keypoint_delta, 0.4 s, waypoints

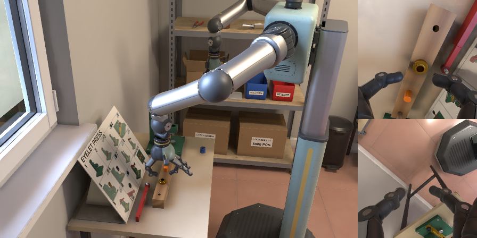R 193 741 1827, 0 100 0, 68 0 -74, 39, tips 0 -29 145, 23 102 129, 0 27 147, -23 102 129. L -47 865 1162, 4 100 0, -99 4 -14, 43, tips 0 32 129, 23 -103 129, 0 -29 131, -23 -102 129. Base. Camera 944, 1 47 88, 100 -1 0

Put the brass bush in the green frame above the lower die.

R500500500503500497497500503t500500500i500500500m500500500r500500500 L497508501496500499505500500t500500500i500500500m500500500r500500500 B500500500
